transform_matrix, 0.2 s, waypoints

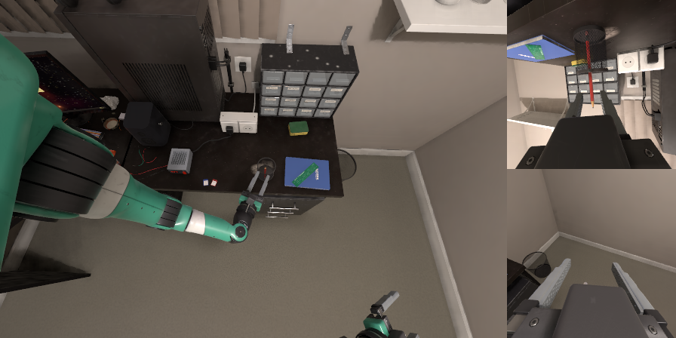R 535 -200 281, 84 0 -54, 0 -100 0, 80. L 314 292 148, 59 77 -24, -79 61 0, 32. Base. Head 75 68. Camera 215 55 857, 10 36 -93, 97 -26 0
right matrix: 0.538 0.000 0.843 0.535 0.000 -1.000 0.000 -0.200 0.843 0.000 -0.538 0.281; gripper: 0.080
left matrix: -0.146 -0.792 0.593 0.314 -0.192 0.610 0.769 0.292 -0.971 -0.002 -0.241 0.148; gripper: 0.032
base: 0.000 0.000 0.000
head: 1.310 1.186

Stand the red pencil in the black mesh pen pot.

left matrix: -0.145 -0.792 0.592 0.285 -0.188 0.610 0.770 0.255 -0.971 0.000 -0.237 0.176
